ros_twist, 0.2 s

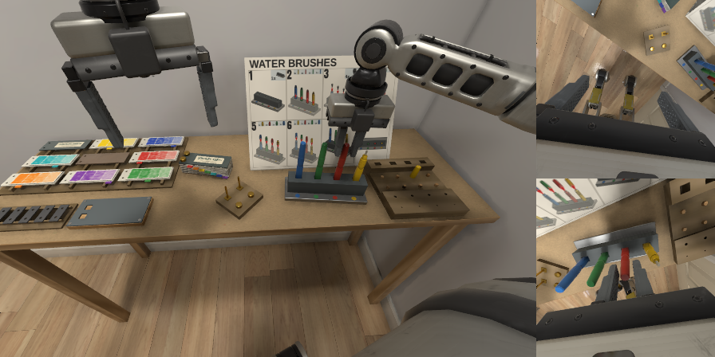R 405 -355 142, 0 0 -100, -47 -89 0, 24. L 403 -15 292, 0 0 -100, 0 -100 0, 110. Camera 114 -33 449, 65 -29 -71, -41 -91 0

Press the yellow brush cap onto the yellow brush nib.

right_twist: {linear: {x: -0.001, y: 0.000, z: 0.055}, angular: {x: 0.00, y: 0.00, z: 0.00}}
right_gripper: {position: 0.023}
left_twist: {linear: {x: 0.000, y: 0.000, z: 0.000}, angular: {x: 0.00, y: 0.00, z: 0.00}}
left_gripper: {position: 0.110}
